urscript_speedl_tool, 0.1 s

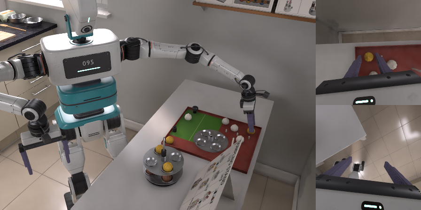R -403 820 787, 0 100 0, -89 0 -45, 128. L 509 929 1182, 26 96 -9, -35 0 -94, 54. Base. Camera 1758, 1 56 83, 100 -2 0

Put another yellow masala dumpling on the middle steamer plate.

speedl(in_tool([0.000, 0.000, 0.000, 0.00, 0.00, 0.00]), a=5) # right
rq_move(0) # right
speedl(in_tool([-0.021, -0.004, 0.058, 0.00, 0.00, 0.00]), a=5) # left
rq_move(147) # left
set_base([0.000, 0.000, 0.00])
